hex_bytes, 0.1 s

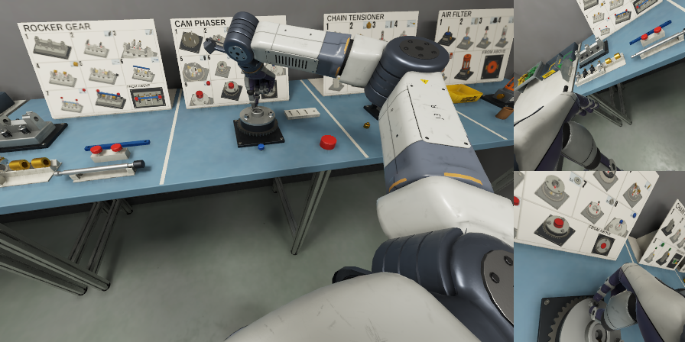R -5 299 602, -1 100 0, 39 0 92, 1, tips 15 35 124, 16 58 125, 7 44 65, -10 41 57, -21 41 52. L -522 220 18, 0 100 0, 51 0 -86, 96, tips 15 12 123, 21 -106 124, 4 -106 125, -13 -107 122, -28 -104 102. Base. Head -31 46. Camera 385, 0 72 70, 100 0 0

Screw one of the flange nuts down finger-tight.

7FE7F0807810800A96FFF800800800800800800800800800800800800800800800800800800800800800000800800800800800800800800800800800800800800800800800800800800
